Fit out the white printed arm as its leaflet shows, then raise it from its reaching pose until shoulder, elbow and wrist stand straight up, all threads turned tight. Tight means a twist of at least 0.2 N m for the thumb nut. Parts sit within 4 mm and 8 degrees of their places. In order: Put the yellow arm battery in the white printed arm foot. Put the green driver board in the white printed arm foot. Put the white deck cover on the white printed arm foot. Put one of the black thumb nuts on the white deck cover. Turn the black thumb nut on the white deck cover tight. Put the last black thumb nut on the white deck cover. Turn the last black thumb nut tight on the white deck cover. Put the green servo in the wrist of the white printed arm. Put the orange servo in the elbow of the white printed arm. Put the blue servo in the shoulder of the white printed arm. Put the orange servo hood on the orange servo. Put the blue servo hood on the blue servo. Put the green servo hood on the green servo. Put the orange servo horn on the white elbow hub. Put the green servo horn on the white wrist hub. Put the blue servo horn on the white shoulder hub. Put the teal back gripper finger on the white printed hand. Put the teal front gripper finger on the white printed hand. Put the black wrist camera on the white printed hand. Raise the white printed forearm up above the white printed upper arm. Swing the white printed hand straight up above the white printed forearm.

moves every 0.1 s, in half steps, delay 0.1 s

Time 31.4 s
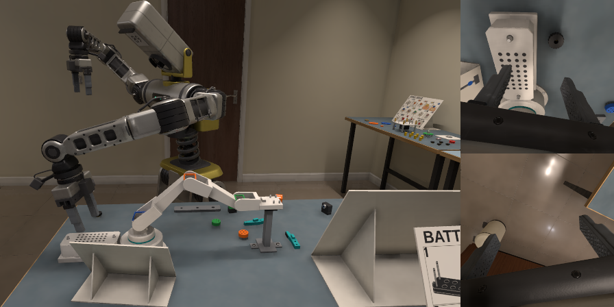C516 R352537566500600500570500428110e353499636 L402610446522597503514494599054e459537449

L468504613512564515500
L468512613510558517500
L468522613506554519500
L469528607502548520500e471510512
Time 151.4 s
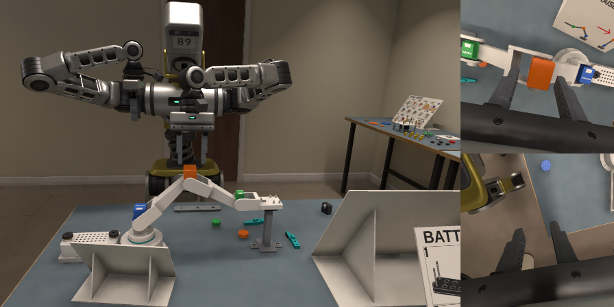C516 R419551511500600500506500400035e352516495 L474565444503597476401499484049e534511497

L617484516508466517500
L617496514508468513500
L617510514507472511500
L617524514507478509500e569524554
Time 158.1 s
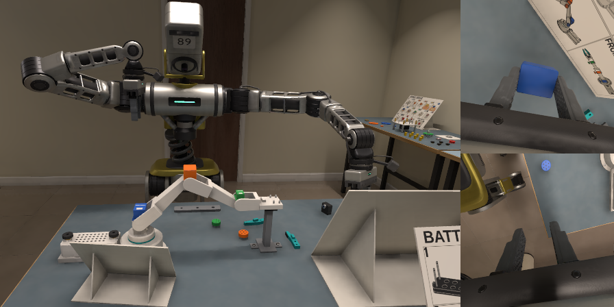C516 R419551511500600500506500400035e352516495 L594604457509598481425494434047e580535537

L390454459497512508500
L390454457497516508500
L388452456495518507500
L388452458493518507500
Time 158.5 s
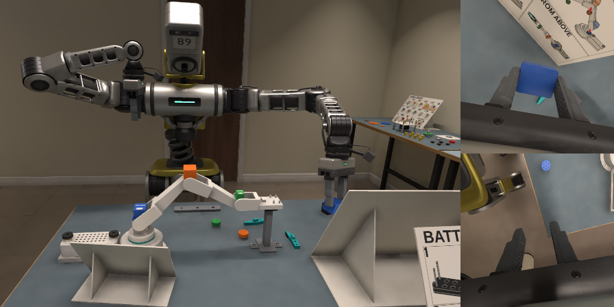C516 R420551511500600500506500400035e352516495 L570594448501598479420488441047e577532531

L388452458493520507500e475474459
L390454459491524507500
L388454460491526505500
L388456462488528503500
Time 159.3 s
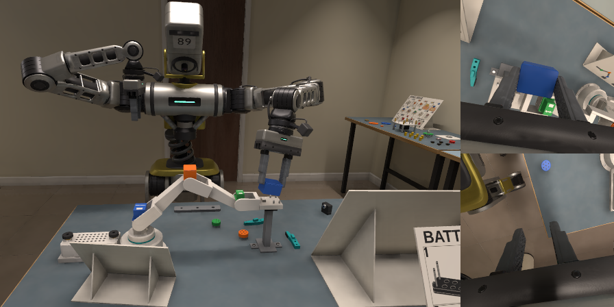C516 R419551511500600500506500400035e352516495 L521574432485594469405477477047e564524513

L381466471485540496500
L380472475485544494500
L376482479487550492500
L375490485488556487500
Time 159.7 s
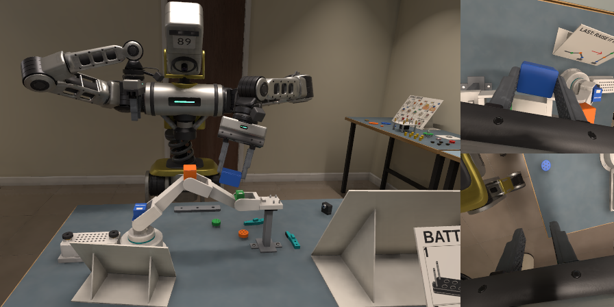C516 R419551511500600500506500400035e352516495 L495566426478591465403480509047e551520503

L376502495490564483500
L378514507490570481500
L380530521494576481500
L387544530497580478500
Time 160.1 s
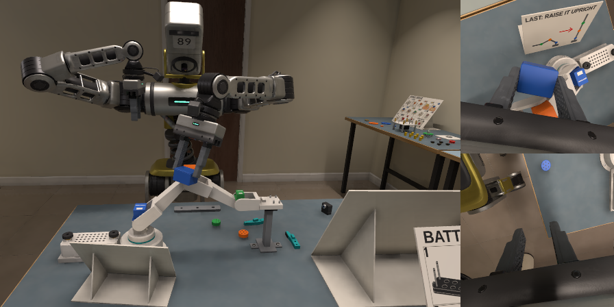C516 R419551511500600500506500400035e352516495 L468567425473591470416493554047e533521493

L398556539501582480500
L409564546504582483500
L429562545506572487500
L450556536505554491500
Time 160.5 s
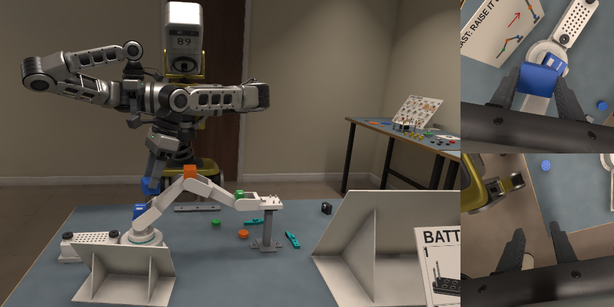C516 R419551511500600500506500400035e352516495 L446578434473595487462502592047e514528488

L476546521503530496500
L493536509
L500520500
hold
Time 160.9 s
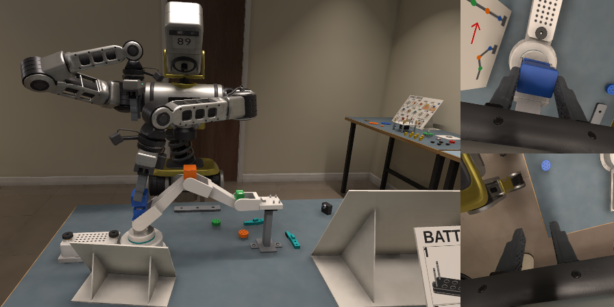C516 R419551511500600500506500400035e352516495 L439588439475597497487500599047e507534488

hold
hold
L500500500
L500502498500502500500
L500504498
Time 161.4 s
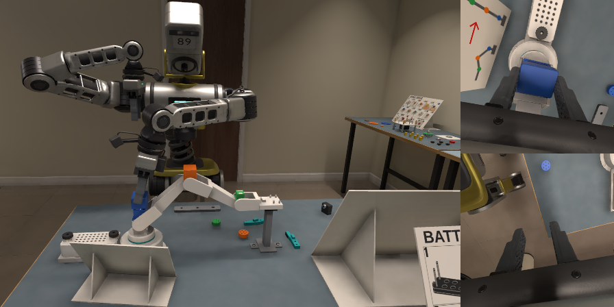C516 R419551511500600500506500400035e352516495 L439589439475597497487500599047e507534488

L498508500
L500510500
L500510500
L500512498
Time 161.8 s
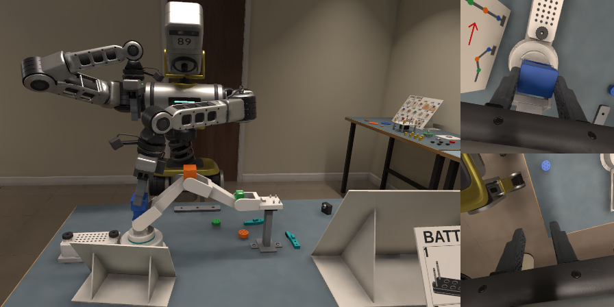C516 R419551511500600500506500400035e352516495 L439591439475597497487500599047e507535488

L500510498
L500510500
L500510500
L500510500
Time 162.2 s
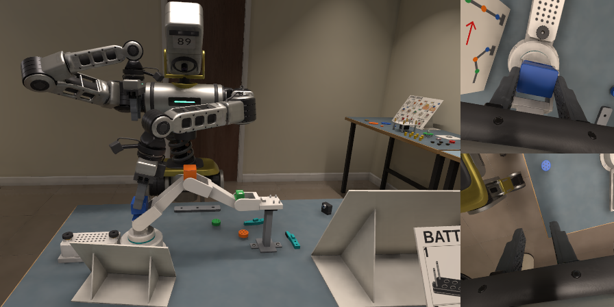C516 R419551511500600500506500400035e352516495 L439593439475597497487500599047e507536488

L500510500
L500512500
L500510500
L500510500
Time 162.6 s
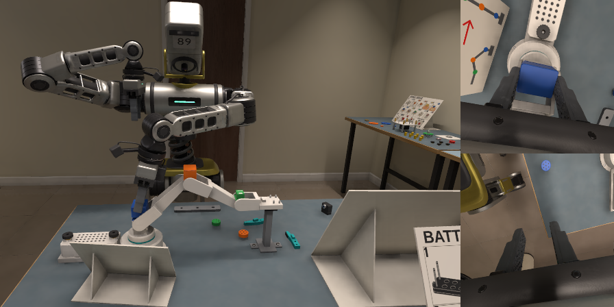C516 R419551511500600500506500400035e352516495 L439596439475597497487500599047e507537488

L498510500
L498510500
L498512500
L498516498
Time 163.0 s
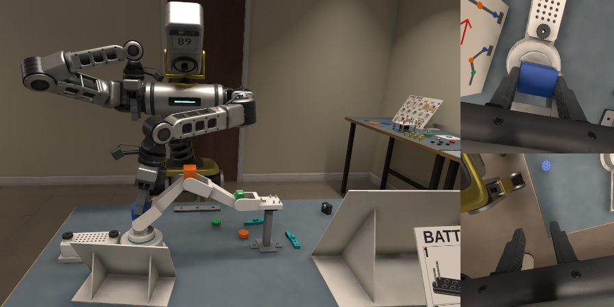C516 R420551511500600500506500400035e352516495 L439597439475597497487500599047e507538488

L498520498
L500502498500500500500
L498502498
hold
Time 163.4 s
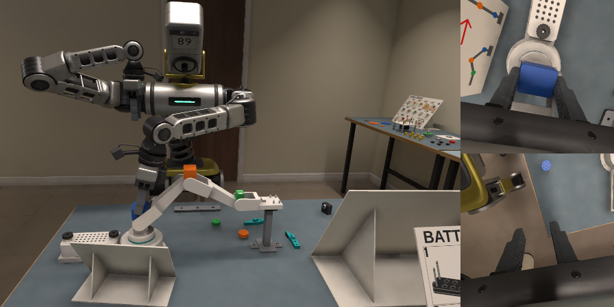C516 R419551511500600500506500400035e352516495 L439597439474597497487500599047e507538488

hold
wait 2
L498500498500500498500
L498498498
hold
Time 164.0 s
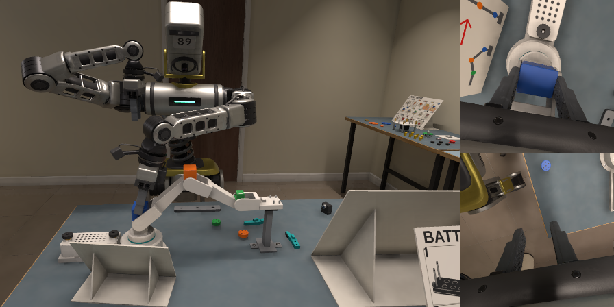C516 R420551511500600500506500400035e352516495 L439597439475597497487500599047e507538488

hold
L500500500500500500500
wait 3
L500500500500500500514
L500500500500500500508
hold
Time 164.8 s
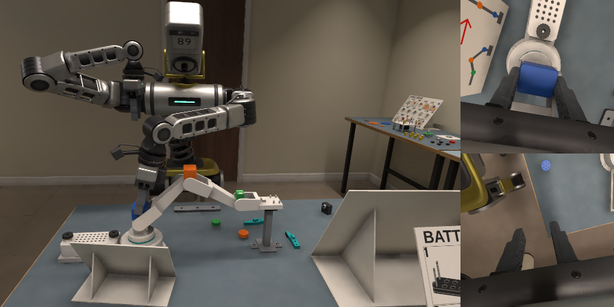C516 R419551511500600500506500400035e352516495 L439597439475597497487500599052e507538488

hold
L504488500
L512460497500498502500
L525432493503494506505
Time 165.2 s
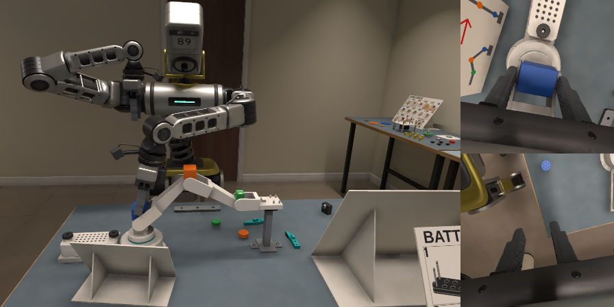C516 R419551511500600500506500400035e352516495 L439596439475597497487500599055e507538488

L547410490505486511500
L565402488510480517500
L581404490514476518500
L592416496516472516500
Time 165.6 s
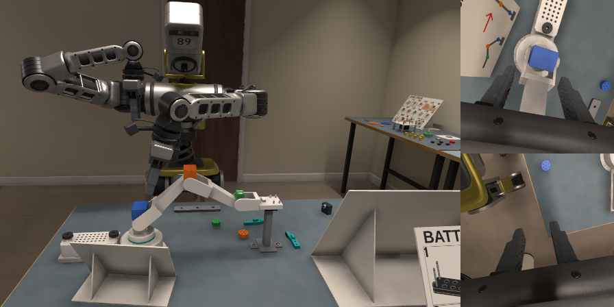C516 R419551511500600500506500400035e352516495 L449578437467595498478495597060e517531488

L603430503517468510500
L610448512519466506500
L619468519520462501500
L624488527520460498500
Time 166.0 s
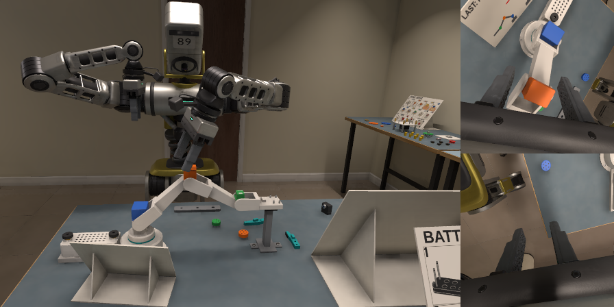C516 R419551511500600500506500400035e352516495 L470563437460591501457480588060e535526493

L625502533519460494500
L624512539519462490500
L624520543519462488500e571498556
L623526545517462488500e568496562
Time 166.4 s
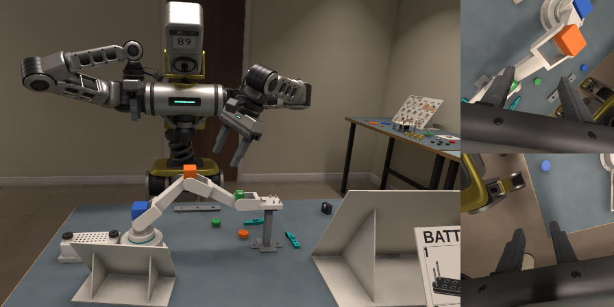C516 R419551511500600500506500400035e352516495 L497562443463593502433472568060e553526503

L619530548514460486500e565504566
L615534548512462484500
L615536550512462484500
L615538552510462487500
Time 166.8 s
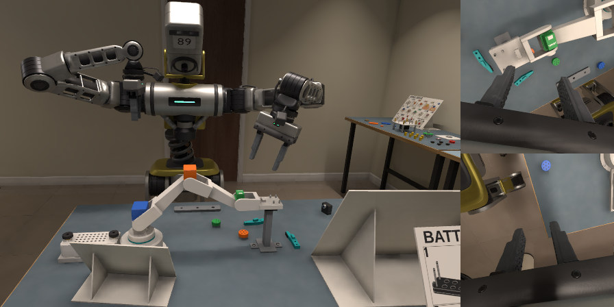C516 R419551511500600500506500400035e352516495 L523568453472596502413474542060e568526517

L614540554508462485500
L612540555506464485500
L610540555506464485500
L608540555504464485500
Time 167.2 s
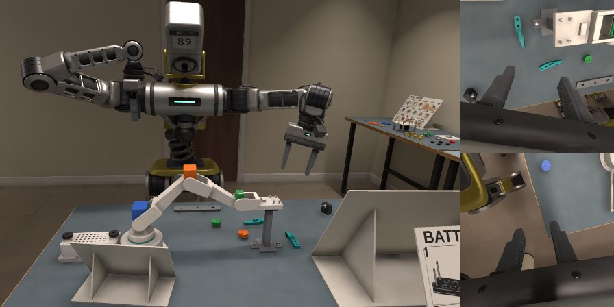C516 R419551511500600500506500400035e352516495 L548577464482598501403482514060e578530532

L606540557502464486500
L606540561500464486500
L607540563500464486500
L607540563498464486500
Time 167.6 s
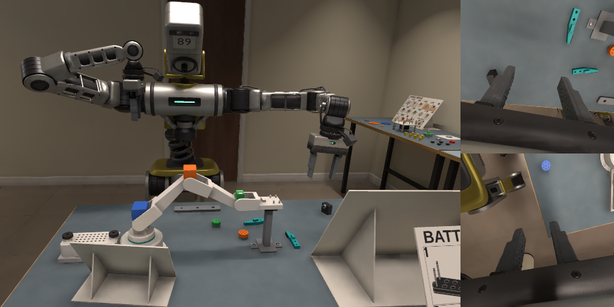C516 R419551511500600500506500400035e352516495 L572586476492600499401492487060e583535548

L606538561497464488500
L605538563497466488500
L605536565495466489500
L605536567493466489500
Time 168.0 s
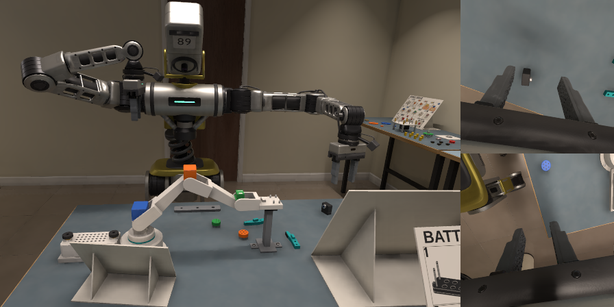C516 R419551511500600500506500400035e352516495 L595594489501600496408500461060e584538563

L605536569493466489500
Re498500500 L603538570493468489500e493512543
L601538570491468489500
L601536568489468491500
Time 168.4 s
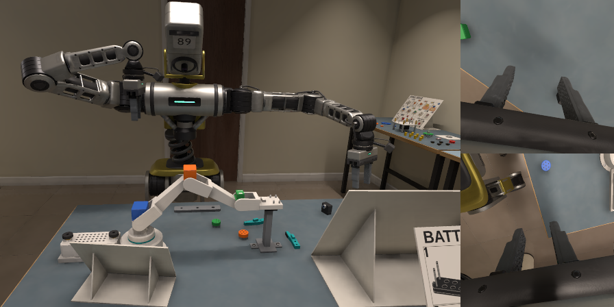C516 R419551511500600500506500400035e352516495 L618602504511599492421504439060e583540574

L602536572489468491500
L597534566489468491500
L586534562491472493500
L570532544491480495500
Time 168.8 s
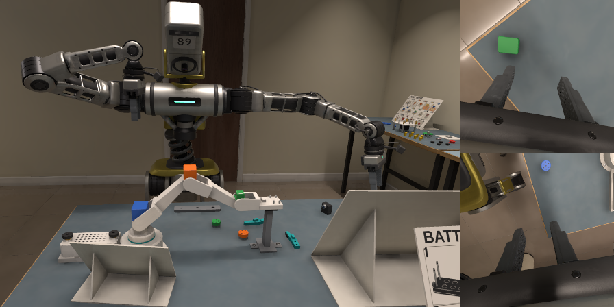C516 R419551511500600500506500400035e352516495 L640610519519597488438502422060e583541578

L543534521496490497500
L521530503498496496500
hold
L500504500
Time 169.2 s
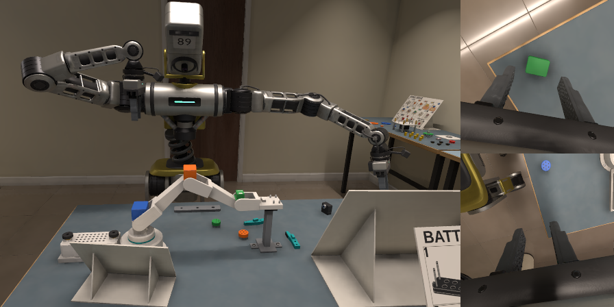C516 R419551511500600500506500400035e352516495 L651617525523596486446500416060e583541573

hold
hold
L503522496500502502500
L507542491502504502500
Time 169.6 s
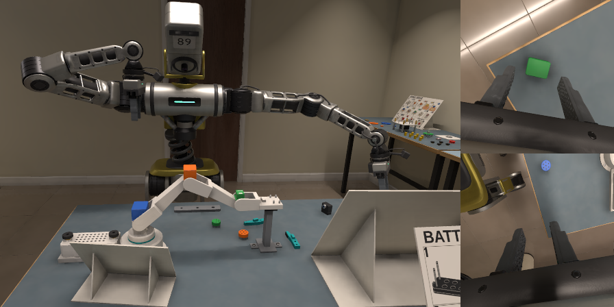C516 R419551511500600500506500400035e352516495 L651618525523596485446500416060e583541573

L511544491
L509534495
L506520497
hold
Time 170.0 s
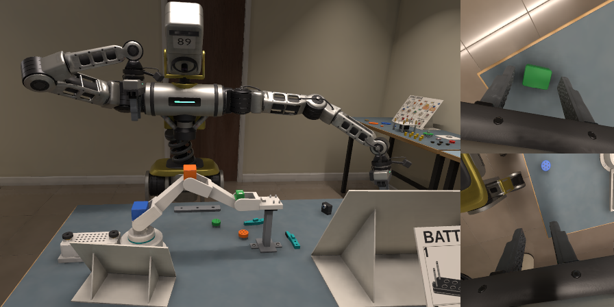C516 R420551511500600500506500400035e352516495 L652626523522597486445501417060e584542563

L500502500
hold
hold
L500500500500500500460
L500500500500500500460
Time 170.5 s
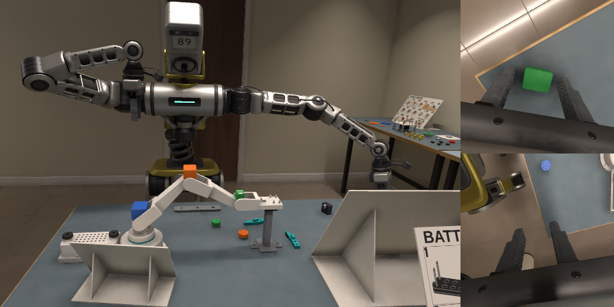C516 R419551511500600500506500400035e352516495 L653627523522596486445501417060e584543562

L500500500500500500460
L500500500500500500490
L500500500500500500490
L500500500500500500490
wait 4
L490474499502502502500
L475450497505508505500
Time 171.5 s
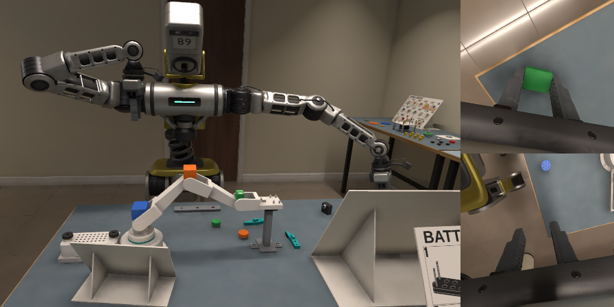C516 R419551511500600500506500400035e352516495 L653627523522596486445501417035e584543562

L444446475518524516500
L415456452532542528500
L397462436535554536500
L391464435529558541500
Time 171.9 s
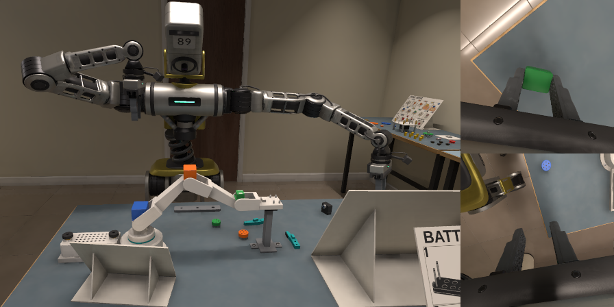C516 R419551511500600500506500400035e352516495 L642617518510599496431504428035e584541565

L391462435523560541500
L393460435517560540500
L393460435509560539500
L393458435501560538500
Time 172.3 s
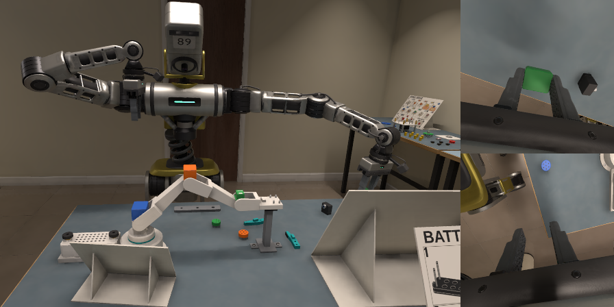C516 R419551511500600500506500400035e352516495 L619609505485598516407491464035e583539551

L398456438490560532500
L400454438481560525500
L400456440472560518500
L400456442465560510500
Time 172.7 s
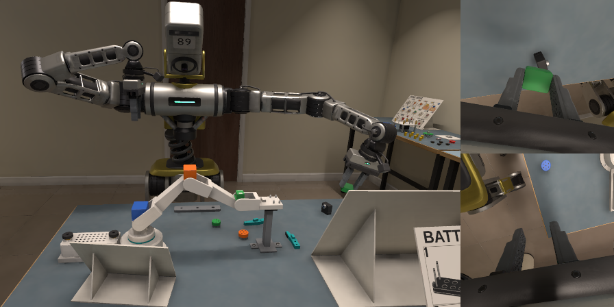C516 R419551511500600500506500400035e352516495 L596599492472594521405469509035e582537545

L400456442462558503500
L396460442462554499500e500486504
L394464443465550496500e498482496
L394470443469546496500
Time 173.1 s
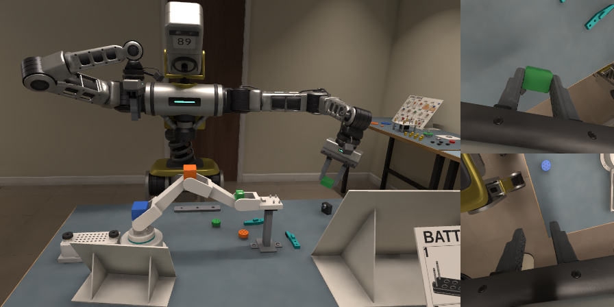C516 R419551511500600500506500400035e352516495 L574590480475597507421475556035e583535547

L394472443475544495500
L392474443479540497500
L390478443484538498500
L390480445488536500500
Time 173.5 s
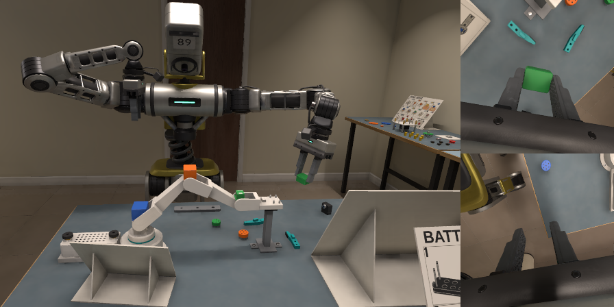C516 R419551511500600500506500400035e352516495 L551583468479598496443491582035e580532540

L391480447490534501500
L389482447492534503500e458478425
L389484447494532503500e450482422
L395488447494530503500e444490422
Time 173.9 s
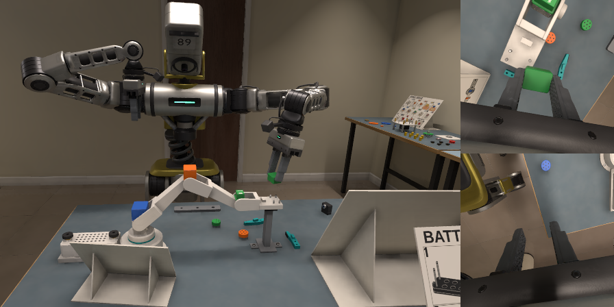C516 R420551511500600500506500400035e352516495 L527579457477597495467498594035e573528524

L410494455495526505500e448496436
L429498465497518504500
L461512481498510502500
L487524494
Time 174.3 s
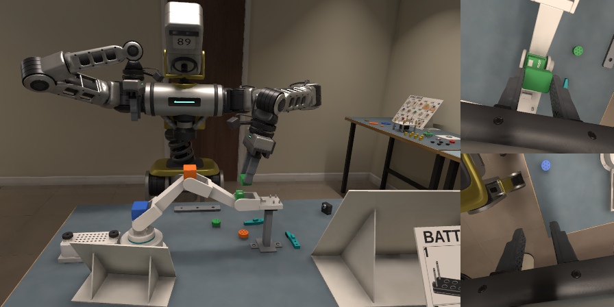C516 R419551511500600500506500400035e352516495 L507578448474597496486500599035e561527509

L500522500
hold
hold
hold
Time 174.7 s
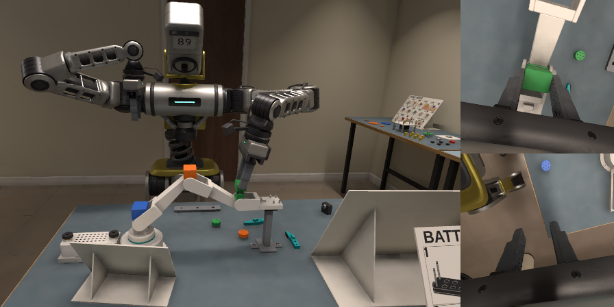C516 R419551511500600500506500400035e352516495 L506581447474596497487500599035e560528508

L500502502
L498506502500500498500
L498510502
L498512502
L500512500
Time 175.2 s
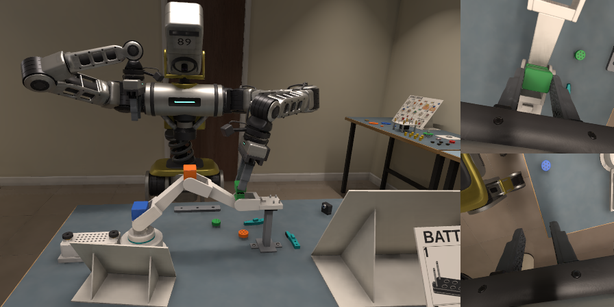C516 R419551511500600500506500400035e352516495 L505583447475597496487500599035e560529508

L500510500
L498510500
L500512502
L500512502
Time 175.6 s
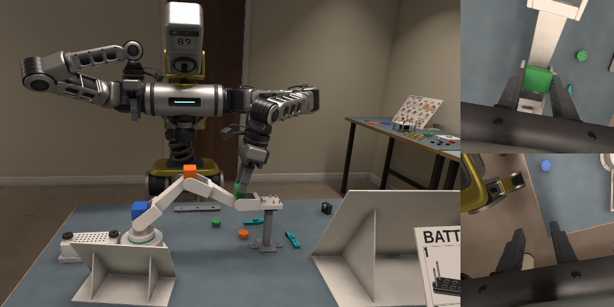C516 R419551511500600500506500400035e352516495 L505585447475597496487501599035e560530508

L500512502
L500510502
L498510502
L498510502
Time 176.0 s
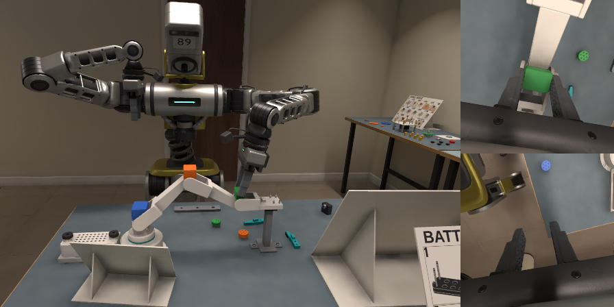C516 R419551511500600500506500400035e352516495 L505587447475597496487501599035e560531508

L498512502
L498516502
L498518502
L498524502
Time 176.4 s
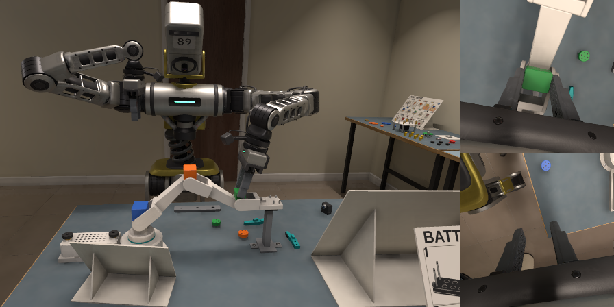C516 R419551511500600500506500400035e352516495 L505588447474597496487501599035e560531508

L500500500
hold
hold
hold
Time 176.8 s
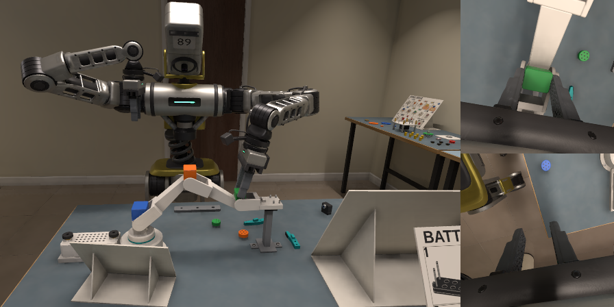C516 R419551511500600500506500400035e352516495 L505588447474597496487501599035e560531508

hold
hold
L498500502
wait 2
L498500502502500500517
hold
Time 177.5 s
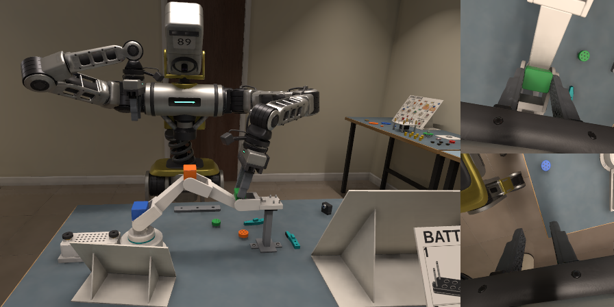C516 R420551511500600500506500400035e352516495 L505588447474597496487501599035e560531508

hold
hold
L503488506498504496500
L508466515495508493500
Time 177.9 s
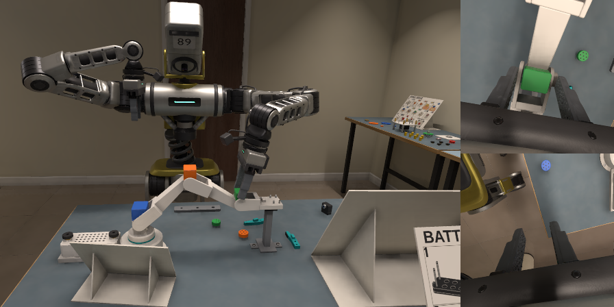C516 R419551511500600500506500400035e352516495 L505588448475597497488500599052e560531508

L509458539488518483500
L505468570476534469505
L497492585470546455500
L488516584472550451500
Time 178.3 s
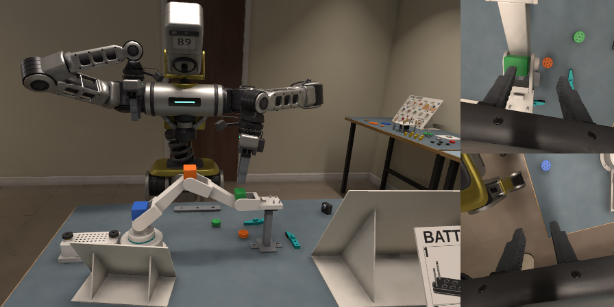C516 R420551511500600500506500400035e352516495 L507581458490599487508514599057e564526513

L484546566473550449497
L486576546477548446500e463498458
L491594523481546444500e442512437
L498604502485548441500e424530427
